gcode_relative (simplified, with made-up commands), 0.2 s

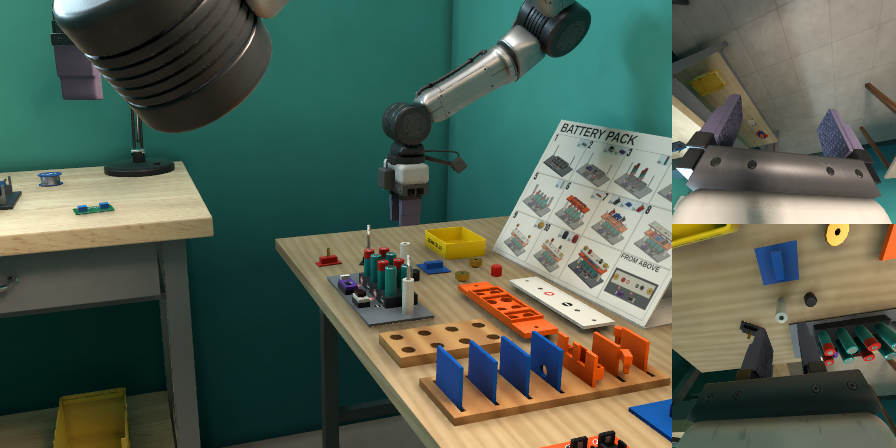R 219 -406 110, 0 0 -100, -51 86 0, 33. L 442 193 394, 0 0 -100, 0 100 0, 94. Base. Camera 56 836 439, 22 -94 -26, -97 -23 -1

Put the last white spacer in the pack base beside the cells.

T1 G91 G1 X1.2 Y-3.5 Z-14.6
